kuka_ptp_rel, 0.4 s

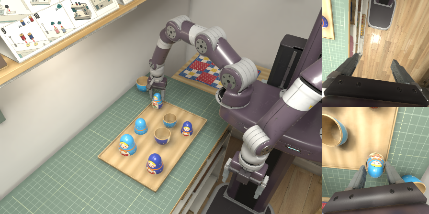R joints 105 63 19 75 0 23 58, -58 -618 83, 0 0 -100, 30 -96 0, 55. L joints -37 23 14 110 0 32 37, 348 -29 299, 0 0 -100, 0 100 0, 94. Torso joints 879. Base. Camera 862 0 1071, -60 -39 -69, -55 84 0

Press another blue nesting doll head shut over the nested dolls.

R: PTP_REL {A1 0.04, A2 -1.66, A3 0.10, A4 1.18, A5 0.00, A6 0.39, A7 -0.04}
L: PTP_REL {A1 0.04, A2 -0.02, A3 0.02, A4 0.03, A5 0.02, A6 -0.05, A7 -0.06}
